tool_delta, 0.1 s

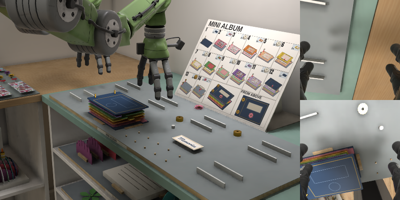R 14 362 1182, 0 100 0, 37 0 -93, 126, tips 19 -72 146, 18 72 147, -18 72 147, -18 -72 147. L -210 389 1538, 0 100 0, -68 0 74, 122, tips 18 69 147, 18 -69 147, -18 -69 147, -18 69 147. Base. Camera 1277, 0 32 95, 100 -1 0

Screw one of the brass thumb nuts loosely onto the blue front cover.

R519512508500500466500t500500500i500500500m500499500r500501500 L500500500500500500499t500500500i500500500m500500500r500499500 B500500500
